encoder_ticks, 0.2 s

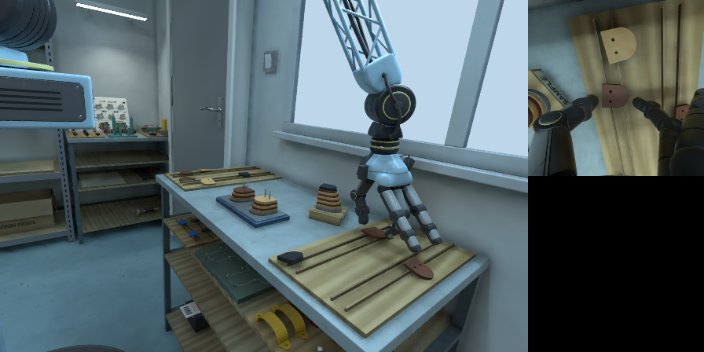R joints 18 54 -8 95 17 26 63, 727 -296 47, 10 -3 -99, -19 -98 1, 58, tips 0 -42 176, 30 125 157, 0 39 179, -30 124 157. Torso joints 554. Base. Camera 134 -631 307, 57 78 -25, 81 -58 7
2258,2662,1956,3133,2237,2345,2769,58,0,-42,176,30,125,157,0,39,179,-30,124,157,554,0,0,2048

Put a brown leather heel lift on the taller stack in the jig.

2265,2667,1964,3129,2238,2344,2761,58,0,-42,176,30,125,157,0,39,179,-30,125,157,554,0,0,2048
